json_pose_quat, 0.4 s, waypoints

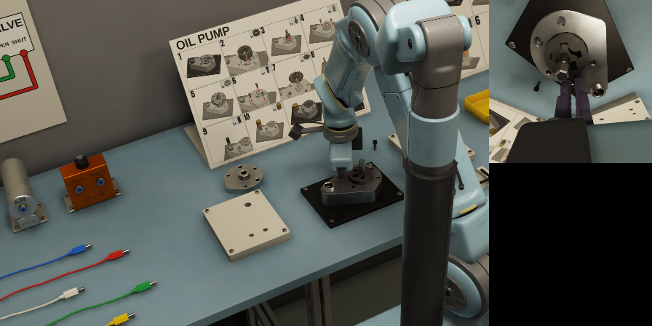R 462 3 61, 0 0 -100, -87 50 0, 6. Camera -518 540 972, 75 -25 -61, -40 -91 -12
{"arm": {"position": [0.462, 0.003, 0.061], "rotation": [0.001, -0.502, 0.865, 0.001], "gripper": 0.006}}

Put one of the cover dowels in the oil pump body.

{"arm": {"position": [0.462, 0.003, 0.055], "rotation": [0.000, -0.502, 0.865, -0.001], "gripper": 0.000}}
